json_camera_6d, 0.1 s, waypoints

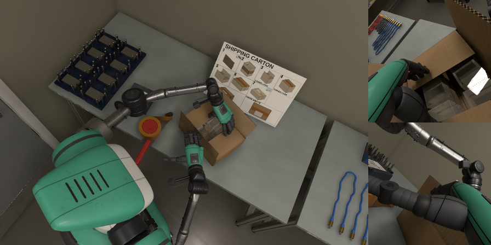R 14 103 1242, -12 -25 96, -3 -97 -26, 80, tips 119 14 59, 21 109 123, 4 109 125, -13 110 121, -31 103 103. L 159 11 1320, -8 42 91, -65 -71 27, 96, tips 15 9 123, 21 -106 124, 4 -106 125, -12 -107 122, -28 -104 102. Base. Camera 2122, 8 -42 -91
{"right": {"position": [0.014, 0.103, 1.242], "rotation": [-0.992, 0.057, -0.112, -0.027, -0.966, -0.256], "gripper": 0.080, "thumb": [0.119, 0.014, 0.059], "index": [0.021, 0.109, 0.123], "middle": [0.004, 0.109, 0.125], "ring": [-0.013, 0.110, 0.121], "little": [-0.031, 0.103, 0.103]}, "left": {"position": [0.159, 0.011, 1.320], "rotation": [-0.760, 0.564, -0.323, -0.646, -0.712, 0.275], "gripper": 0.096, "thumb": [0.015, 0.009, 0.123], "index": [0.021, -0.106, 0.124], "middle": [0.004, -0.106, 0.125], "ring": [-0.012, -0.107, 0.122], "little": [-0.028, -0.104, 0.102]}, "base": [0.000, 0.000, 0.000]}

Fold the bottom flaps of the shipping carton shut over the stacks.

{"right": {"position": [0.033, 0.087, 1.253], "rotation": [-0.995, 0.028, -0.098, -0.001, -0.965, -0.263], "gripper": 0.078, "thumb": [0.119, 0.014, 0.059], "index": [0.021, 0.108, 0.123], "middle": [0.004, 0.109, 0.125], "ring": [-0.013, 0.109, 0.121], "little": [-0.035, 0.105, 0.102]}, "left": {"position": [0.158, 0.011, 1.322], "rotation": [-0.758, 0.564, -0.327, -0.648, -0.710, 0.276], "gripper": 0.096, "thumb": [0.016, 0.008, 0.123], "index": [0.021, -0.106, 0.125], "middle": [0.004, -0.107, 0.125], "ring": [-0.012, -0.107, 0.122], "little": [-0.028, -0.104, 0.103]}, "base": [0.000, 0.000, 0.000]}
